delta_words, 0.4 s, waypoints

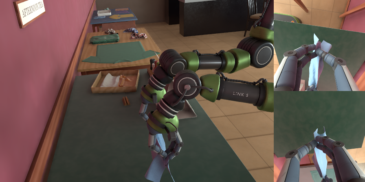R 31 512 811, 1 100 0, 100 -1 7, 0, tips 0 -14 144, 12 -2 144, -12 -3 145. L 47 511 625, 1 100 0, -99 1 -16, 0, tips 0 0 143, 12 -17 144, -12 -11 146. Base. Camera 743, -3 42 90, 100 7 0

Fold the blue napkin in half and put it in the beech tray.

R right 74 down 11 away 6 tipaway 0t500514494i500491495m500489494 L right 74 down 11 away 5 tipaway 0t500486492i500504499m500517493 B500500500
